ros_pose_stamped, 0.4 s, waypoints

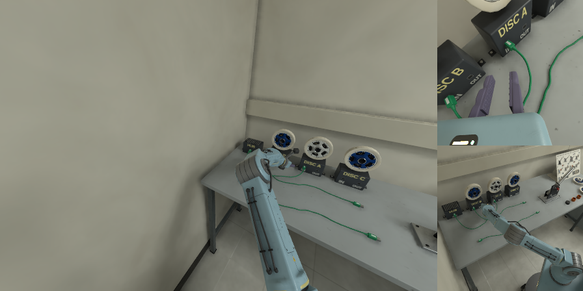R 742 -242 88, 30 -81 -50, -94 -34 -2, 27. Base. Camera 30 186 627, 87 1 -50, 1 -100 0
pose: {position: {x: 0.7423, y: -0.2422, z: 0.0879}, orientation: {x: 0.705, y: -0.502, z: 0.416, w: 0.281}}
gripper: {position: 0.0271}
base: {forward: 0.0000, left: 0.0000, turn_left: 0.000}

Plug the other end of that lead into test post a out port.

pose: {position: {x: 0.6650, y: -0.3162, z: 0.0800}, orientation: {x: 0.584, y: -0.646, z: 0.336, w: 0.358}}
base: {forward: 0.0001, left: -0.0001, turn_left: 0.000}
